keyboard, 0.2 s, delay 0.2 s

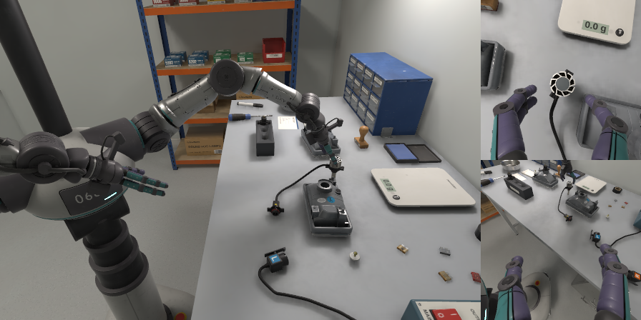R -186 305 417, 65 61 45, 65 -13 -75, 83, tips 0 -50 96, 8 49 97, -8 49 97. L 241 436 681, 46 89 4, 9 0 -100, 55, tips 0 34 96, 8 -32 97, -8 -32 97. Camera 528, -3 54 84, 100 5 0

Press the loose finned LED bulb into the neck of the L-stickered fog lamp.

L> d4 f9 x1 thumb 0 5 -1 index 0 -6 -1 middle 0 -6 -1
